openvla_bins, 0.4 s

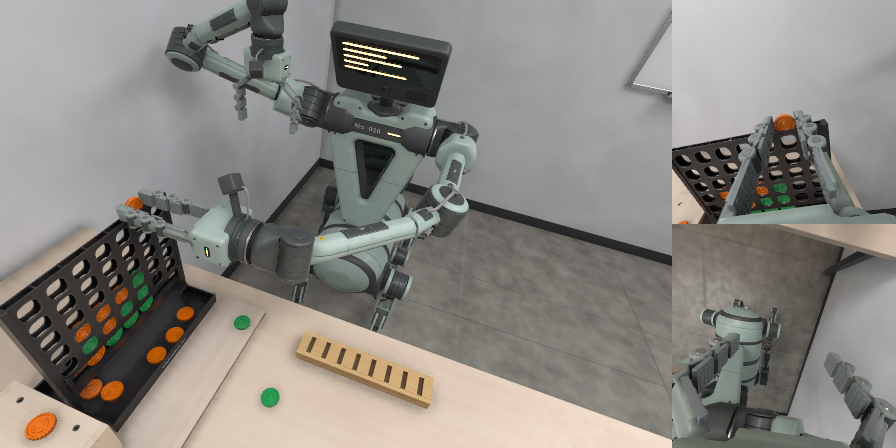R -157 -226 801, -12 77 63, -94 -29 18, 116. L -288 -25 517, -95 -28 15, 29 -58 76, 31. Camera 616, 12 -77 -63

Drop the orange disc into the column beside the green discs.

128 128 128 128 128 128 255 128 128 128 128 128 128 101
